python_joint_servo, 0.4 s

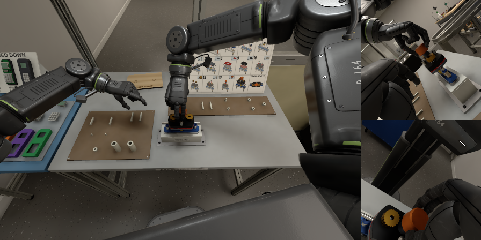R joints 117 25 -127 92 152 -80 -115, 425 -89 167, -1 0 -100, -93 37 1, 26, tips 13 19 104, 21 58 106, 4 58 105, -8 33 49, -17 32 45. L joints 78 34 -85 71 144 -74 -87, 518 61 133, -15 -40 -90, 32 84 -43, 46, tips 12 1 103, 13 -79 103, 5 -36 62, -8 -33 55, -18 -32 50. Torso joints 739. Base. Head -13 53. Camera 127 -16 535, 58 -14 -80, -23 -97 0
right.servo_j([2.037, 0.437, -2.209, 1.605, 2.655, -1.397, -2.009])
right.gripper.move(0.026)
right.move_thumb(0.013, 0.019, 0.104)
right.move_index(0.021, 0.058, 0.106)
right.move_middle(0.004, 0.058, 0.105)
right.move_ring(-0.008, 0.033, 0.049)
right.move_little(-0.017, 0.032, 0.045)
left.servo_j([1.367, 0.601, -1.484, 1.246, 2.512, -1.283, -1.515])
left.gripper.move(0.046)
left.move_thumb(0.012, 0.001, 0.103)
left.move_index(0.013, -0.079, 0.103)
left.move_middle(0.005, -0.036, 0.062)
left.move_ring(-0.008, -0.033, 0.055)
left.move_little(-0.018, -0.032, 0.050)
torso.move(0.739)
base.move(0.000, 0.000, 0.000)
head.move(-0.228, 0.931)

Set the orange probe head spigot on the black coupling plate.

right.servo_j([2.033, 0.449, -2.214, 1.615, 2.661, -1.363, -1.970])
right.gripper.move(0.012)
right.move_thumb(0.015, 0.042, 0.097)
right.move_index(0.018, 0.045, 0.102)
right.move_middle(0.005, 0.048, 0.102)
right.move_ring(-0.008, 0.033, 0.048)
right.move_little(-0.016, 0.032, 0.045)
left.servo_j([1.366, 0.600, -1.484, 1.243, 2.512, -1.284, -1.516])
left.move_thumb(0.012, 0.001, 0.102)
left.move_ring(-0.008, -0.033, 0.054)
head.move(-0.227, 0.930)
